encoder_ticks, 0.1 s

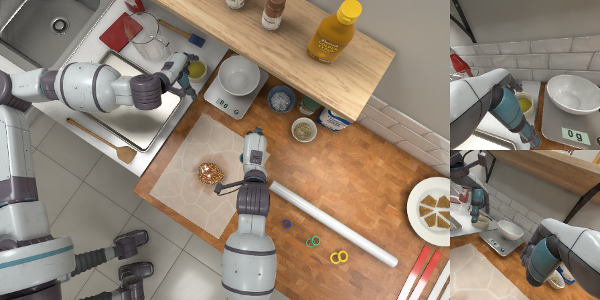R joints 125 2 -89 75 85 -31 13, 772 418 1024, 9 41 -91, 39 82 41, 0, tips 30 54 100, 26 59 153, 8 55 93. L joints -40 83 79 115 47 -78 104, 634 685 992, 41 -4 -91, -25 -97 -7, 81, tips 21 11 153, 21 -126 154, 9 -54 93. Torso joints 343. Camera 655 259 1988, 3 15 -99, 98 -20 0
3469,2066,1041,2903,3010,1697,2201,0,30,54,100,26,59,153,8,55,93,1589,2991,2949,3357,2585,1164,3230,81,21,11,153,21,-126,154,9,-54,93,343

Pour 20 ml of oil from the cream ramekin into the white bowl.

3462,2093,1056,2912,3039,1681,2157,0,30,55,100,26,60,154,8,55,93,1592,2996,2951,3333,2598,1167,3160,85,21,13,152,21,-130,153,9,-54,92,343
